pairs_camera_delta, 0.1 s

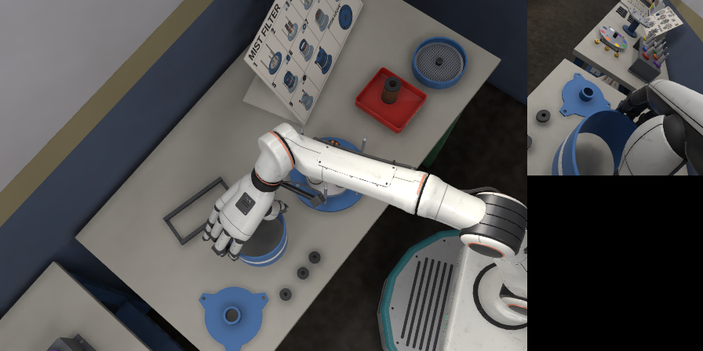R -20 132 1329, 10 31 94, -73 67 -15, 136, tips 27 -20 173, 30 140 177, 5 140 176, -19 132 172, -40 158 138. Camera 2308, -9 -31 -95

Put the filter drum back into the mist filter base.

position x=-3 y=-10 z=-28 rotation rx=+0.1 ry=+0.0 rz=+0.0 grip=-12 thumb thumb_x=-3 thumb_y=+23 thumb_z=+5 index index_x=+0 index_y=-7 index_z=+1 middle middle_x=+1 middle_y=-12 middle_z=+0 ring ring_x=+1 ring_y=-12 ring_z=+0 little little_x=+0 little_y=+0 little_z=+0
